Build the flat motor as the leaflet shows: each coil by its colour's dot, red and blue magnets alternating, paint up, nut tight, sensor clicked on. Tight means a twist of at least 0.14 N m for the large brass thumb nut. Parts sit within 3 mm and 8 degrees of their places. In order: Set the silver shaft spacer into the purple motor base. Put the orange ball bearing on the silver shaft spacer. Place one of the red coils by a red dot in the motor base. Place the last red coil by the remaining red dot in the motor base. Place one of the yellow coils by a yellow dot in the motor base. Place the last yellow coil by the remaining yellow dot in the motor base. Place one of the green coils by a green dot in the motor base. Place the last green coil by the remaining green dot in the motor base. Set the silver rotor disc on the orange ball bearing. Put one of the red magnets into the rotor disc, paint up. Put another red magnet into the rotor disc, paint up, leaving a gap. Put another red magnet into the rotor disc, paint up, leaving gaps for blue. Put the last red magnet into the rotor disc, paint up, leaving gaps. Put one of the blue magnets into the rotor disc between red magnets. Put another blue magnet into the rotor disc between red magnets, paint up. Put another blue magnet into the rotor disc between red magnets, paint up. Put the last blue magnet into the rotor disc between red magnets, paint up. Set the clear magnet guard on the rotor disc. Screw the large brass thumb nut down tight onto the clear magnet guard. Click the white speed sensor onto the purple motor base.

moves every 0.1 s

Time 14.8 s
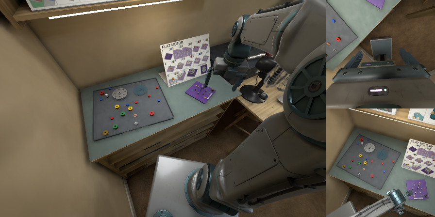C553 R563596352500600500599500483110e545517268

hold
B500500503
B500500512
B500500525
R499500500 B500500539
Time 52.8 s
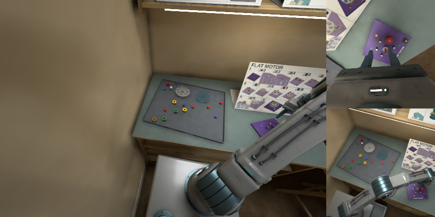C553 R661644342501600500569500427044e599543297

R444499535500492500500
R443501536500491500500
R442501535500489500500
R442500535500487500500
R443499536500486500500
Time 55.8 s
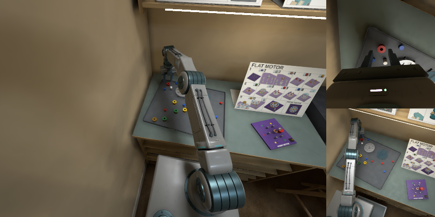C553 R509659436501600500597499523044e530587351

R501504500
R501502500
hold
hold
hold
R501505500
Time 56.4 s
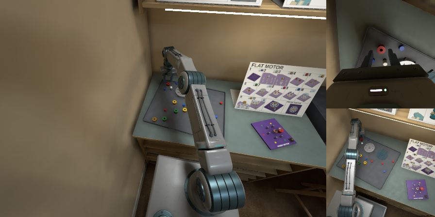C553 R509660436500600501597499523044e530587351

R502511500
R502516500
R501515500
R500511500
R500507500
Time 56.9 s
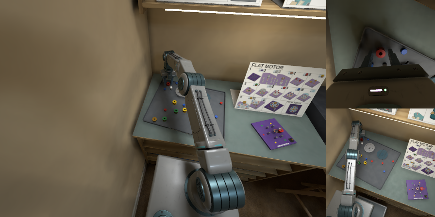C553 R510666436501600500597499523044e530590352

hold
hold
hold
R500500500500500500478
hold
hold
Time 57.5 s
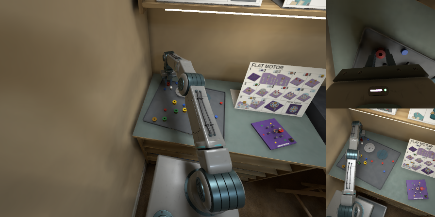C553 R510667436501600500597499523027e530590352

hold
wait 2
R500492500
R500483499
R502473498
R504470496
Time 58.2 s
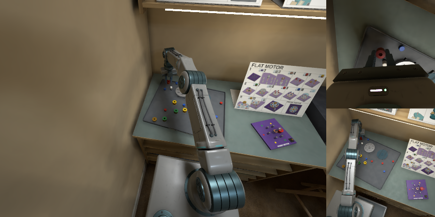C553 R510661435501600501597499523027e531587351

R508473494
R511480493
R508489495
R503496498
hold
